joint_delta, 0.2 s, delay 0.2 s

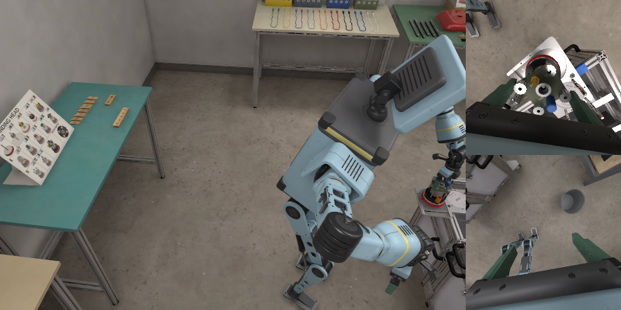R joints -13 118 19 135 98 -63 55, 330 -331 992, -1 1 -100, 0 -100 -1, 110. L joints 94 64 -123 84 -93 44 -2, 406 483 726, 0 0 -100, 42 91 0, 103. Torso joints 472. Base. Camera 225 -1093 2107, -41 59 -70, 83 56 -2

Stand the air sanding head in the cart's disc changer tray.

R501498498500499500499500 L487492502489502491499460
